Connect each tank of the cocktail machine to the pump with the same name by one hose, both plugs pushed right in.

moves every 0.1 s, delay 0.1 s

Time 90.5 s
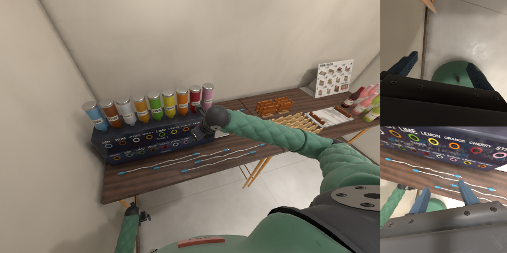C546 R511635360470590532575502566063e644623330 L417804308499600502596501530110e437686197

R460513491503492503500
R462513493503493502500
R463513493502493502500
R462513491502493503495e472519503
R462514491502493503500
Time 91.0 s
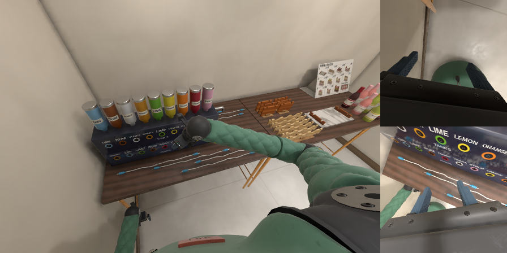C546 R490644357461587531564502577058e628635334 L417804308499600502596501530110e437686197

R463515491503493502500
R462515491503492503500e472517502
R463514491502492503497
R470510492501494502507
R480505495501497501500
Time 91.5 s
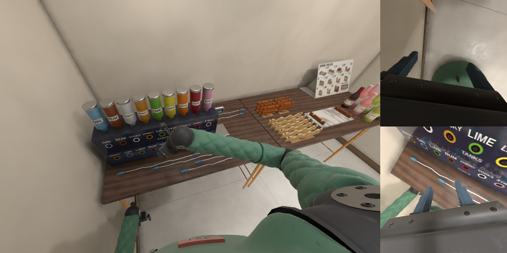C546 R470653353452583528553501585050e614644335 L417804308499600502596501530110e437686197

R489503496501498501500
hold
hold
hold
hold
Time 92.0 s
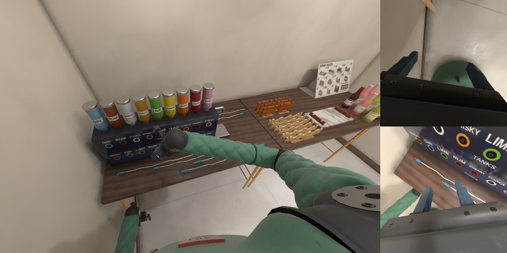C546 R465655352450582528550501587050e610646336 L417804308499600502596500530110e438686197

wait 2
R498498497499500500500
R497499495498500501500
R495499492496500503500
R493499489494500504500e499500500
R491499486492500504500e498498502
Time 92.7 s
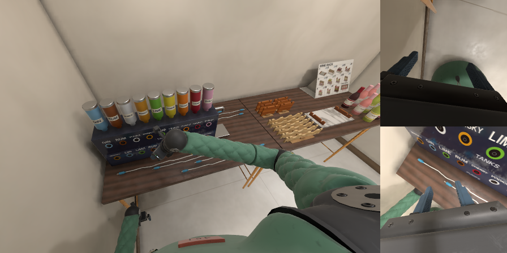C546 R464655351449582525550505587050e609647335 L417804308499600502596500530110e438686197

R490499484490501505500e498498502
R488498481488501506500e498499502
R487497478486501507500e498500502
R486495476484501508500e498500502
R485494474481501508500e498499502
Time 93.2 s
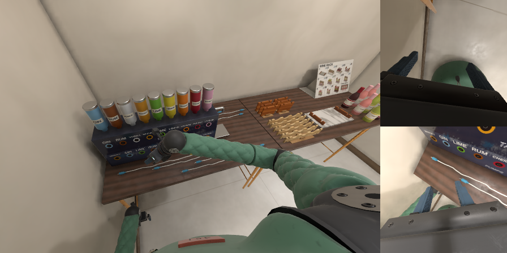C546 R458655342441580510550527583050e608647336 L417804308499600502596500530110e438686197

R485492472479502508500e498498503
R484489470477503509500e498498503
R484486470476503509500e498499503
R485483470473503508500e497499503
R485480469470504507500e497499503
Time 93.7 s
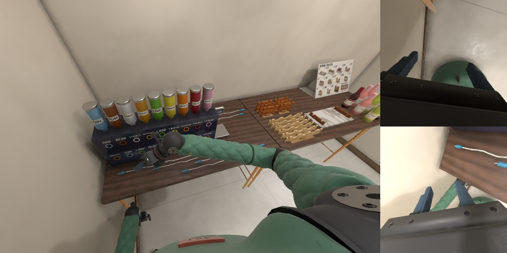C546 R450650328429568483546563562050e607646337 L417804308499600502596500530110e438686197

R486478471469505507500e497499503
R486474473466506506500e497498503
R487472478465506505500e497498503
R487469481463506504500e496498504
R487468485460506503500e496499504
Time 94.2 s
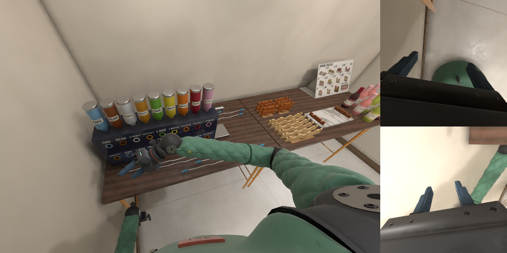C546 R442636314419541458540591510050e606646338 L417804308499600502596500530110e438686197

R487465490458507502500e496499503
R488465496458507501500e496499502
R488465501456507500500e495500503
R488467507455507499500e494501503
R488468514454507498500e494502502
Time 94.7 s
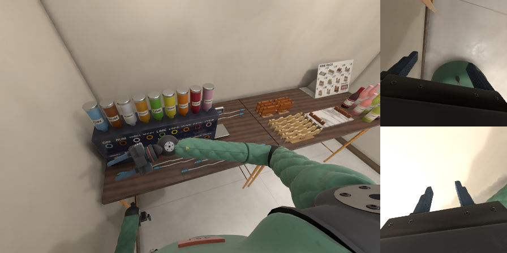C546 R435618312412502453535571439050e604644341 L417804308499600502596500530110e438686197

R488471519453507496500e493502501
R488476523453507496500e493502500
R487481526452507495500
R487488529451507494500
R488495531451507494500
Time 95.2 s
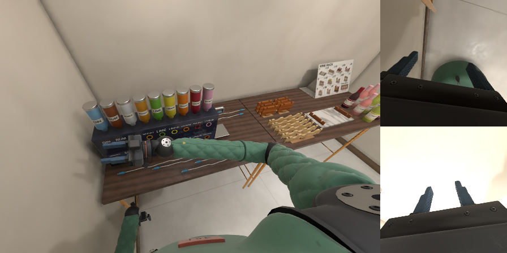C546 R429604326406475476526495404050e601643343 L417804308499600502596500530110e438686197

R489503531453507493500
R490510529453507492500e493500503
R491516527453507491500
R492522523455507491500
R494526519457508491500
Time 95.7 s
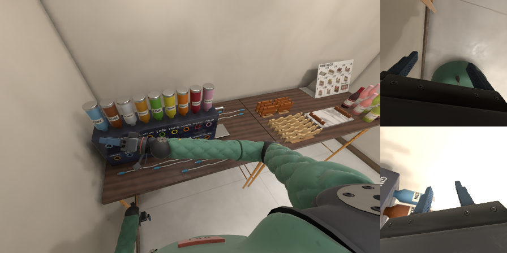C546 R423609344402482509510418443050e597643345 L418804308499600502596500530110e438686197

R496531515458508490500
R498533510459508489500
R500535505461508488500e493494508
R502536500463508487500
R504535496465508487500e494494508
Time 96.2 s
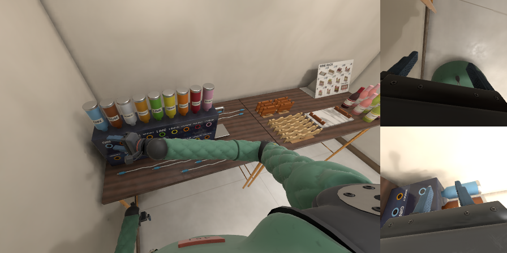C546 R421628351404515525489402518050e594643346 L418804308499600502596500530110e438686197

R506534492468508487500
R508532489470508487500e494495506
R509531486471508486500
R510528484473507486500e494494507
R511525483476506487500e495494507
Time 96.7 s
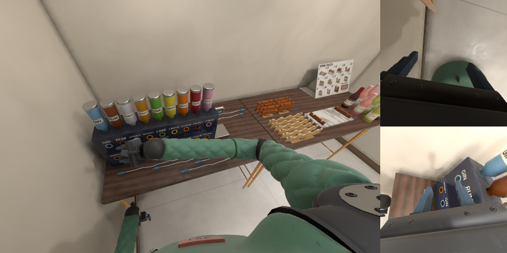C546 R425648346416551519477435572050e591642348 L418804308499600502596500530110e438686197

R513522483478506487500
R513519482481506487500e495496505
R513516482483505488500
R512513483484505489500e496496505
R512511485486504490500
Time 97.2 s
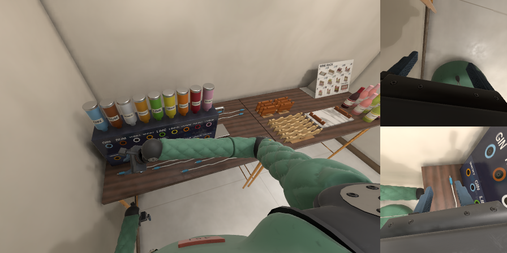C546 R432659336431573503476473593050e589640350 L418804308499600502596500530110e438686197

R511508486489503491500
R509506488491502492500
R507505490493502493500e497497504
R506503492494502495500
R504501494496501497500
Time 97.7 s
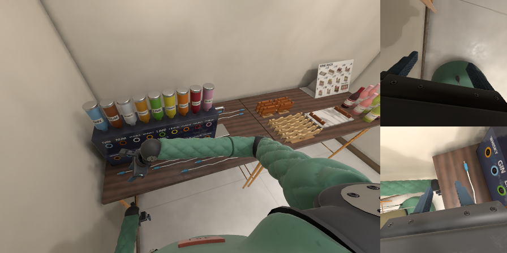C546 R437663329443582492480496598050e588640351 L418804308499600502596500530110e438686197

R503500496498500498500
R501499498499500499500
hold
R500499499
hold
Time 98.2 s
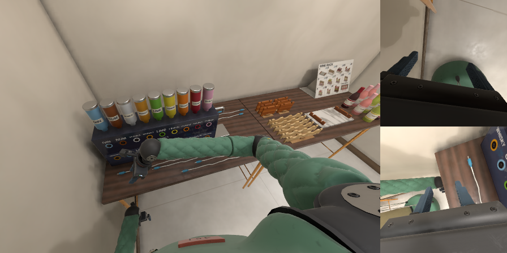C546 R439664328446583488481501598050e588639351 L418804308499600502596500530110e438686197

hold
hold
R501499499
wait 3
R495506504500500500503
R488513509500500501500
R481520514500500502495
R477524518500499502493
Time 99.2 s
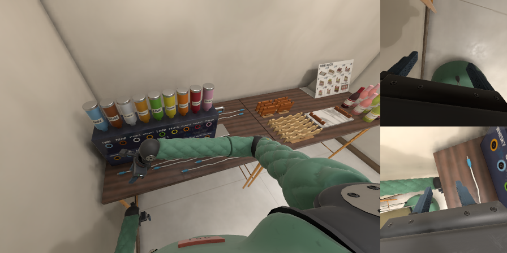C546 R436667330445583488481501598053e586640351 L417804308499600502596500530110e438686197

R476525519500499502500
R476524519500500503500
R477524519500500503500
R477524519500500503500
R477524519500500502500
